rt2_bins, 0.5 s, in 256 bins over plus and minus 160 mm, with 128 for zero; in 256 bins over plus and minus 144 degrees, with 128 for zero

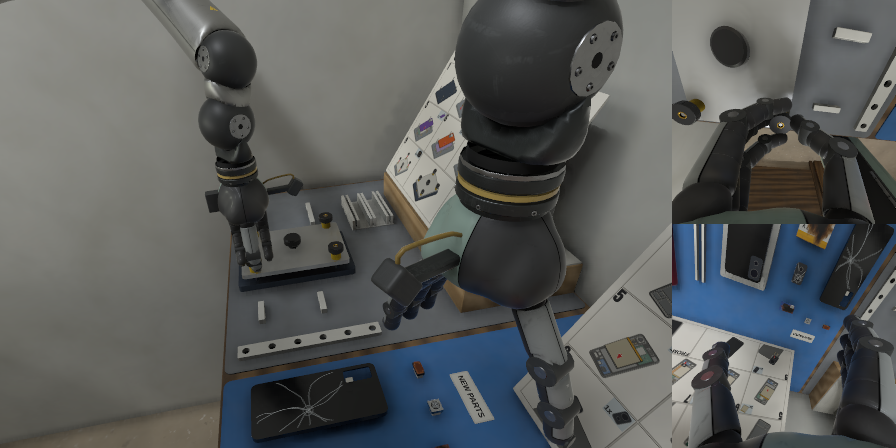R 398 -221 193, 0 0 -100, 0 100 0, 126, tips 0 -75 145, 23 74 147, 0 74 147, -23 74 147. L 370 191 66, 1 -1 -100, -35 -94 1, 19, tips 0 16 145, 23 -1 142, 0 -21 148, -23 -1 142. Base. Camera 188 -349 464, 46 71 -53, 82 -57 -5

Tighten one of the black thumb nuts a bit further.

0 128 128 128 128 128 128 0 128 128 128 128 128 128 128 128 128 128 128 128 129 126 128 128 128 128 247 128 128 128 128 128 128 128 128 128 128 128 128 128 128 128
